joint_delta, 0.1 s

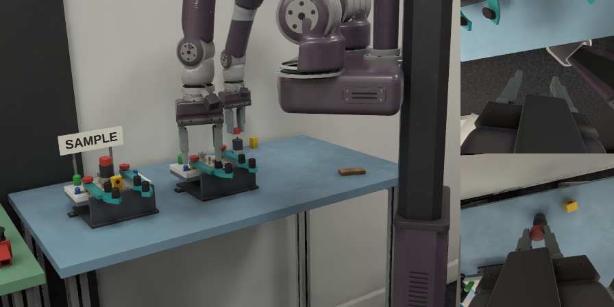R joints 34 71 0 84 1 25 6, 446 -443 84, 1 0 -100, -65 -76 -1, 29. L joints -2 2 62 108 1 8 -60, 299 180 180, 1 0 -100, -87 -50 -1, 60. Torso joints 905. Base. Camera -185 1296 527, 34 -90 -27, -94 -34 -5

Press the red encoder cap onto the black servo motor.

R516516499483491503492472 L500501500499498500502500 B500500500
